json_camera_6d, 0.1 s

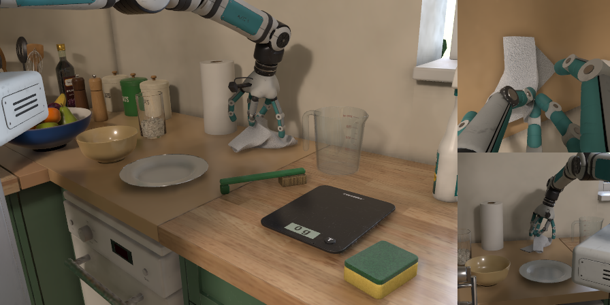R 70 -93 1200, -17 81 56, 32 -49 81, 3, tips 0 -9 147, 53 -17 147, 7 6 147, -5 9 147, -91 -29 144. Camera 390, -5 -94 -32
{"arm": {"position": [0.070, -0.093, 1.200], "rotation": [-0.932, -0.314, 0.181, 0.322, -0.488, 0.812], "gripper": 0.003, "thumb": [0.000, -0.009, 0.147], "index": [0.053, -0.017, 0.147], "middle": [0.007, 0.006, 0.147], "ring": [-0.005, 0.009, 0.147], "little": [-0.091, -0.029, 0.144]}}

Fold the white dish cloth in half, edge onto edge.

{"arm": {"position": [0.075, -0.091, 1.207], "rotation": [-0.885, -0.329, 0.331, 0.457, -0.466, 0.758], "gripper": 0.000, "thumb": [0.000, -0.006, 0.146], "index": [0.052, -0.017, 0.147], "middle": [0.002, 0.004, 0.145], "ring": [-0.003, 0.004, 0.144], "little": [-0.091, -0.030, 0.143]}}
